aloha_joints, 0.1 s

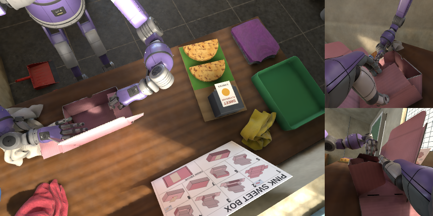R joints 59 53 -45 79 -34 58 105, 487 -171 12, -8 72 -69, 52 62 59, 27, tips 54 105 73, 27 141 101, 4 153 102, -19 150 87. L joints 75 25 -27 84 -85 87 120, 524 54 105, -3 -38 -92, 7 92 -38, 56, tips 15 -11 124, 23 -82 125, 6 -82 125, -10 -41 66. Torso joints 374. Base. Camera 776 39 843, -20 20 -96, 49 87 8
[1.302, 0.443, -0.474, 1.462, -1.482, 1.518, 2.091, 0.59, 0.015, -0.011, 0.124, 0.023, -0.082, 0.125, 0.006, -0.082, 0.125, -0.010, -0.041, 0.066, 1.033, 0.933, -0.792, 1.380, -0.598, 1.010, 1.830, 0.28, 0.054, 0.105, 0.073, 0.027, 0.141, 0.101, 0.004, 0.153, 0.102, -0.019, 0.150, 0.087, 0.374, 0.000, 0.000, 0.000]

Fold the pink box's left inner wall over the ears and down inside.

[1.303, 0.442, -0.475, 1.460, -1.482, 1.519, 2.091, 0.59, 0.015, -0.011, 0.124, 0.024, -0.083, 0.125, 0.006, -0.082, 0.125, -0.010, -0.041, 0.065, 1.031, 0.911, -0.803, 1.377, -0.609, 1.003, 1.822, 0.30, 0.054, 0.103, 0.076, 0.027, 0.144, 0.097, 0.004, 0.154, 0.102, -0.018, 0.148, 0.091, 0.374, 0.000, 0.000, 0.000]
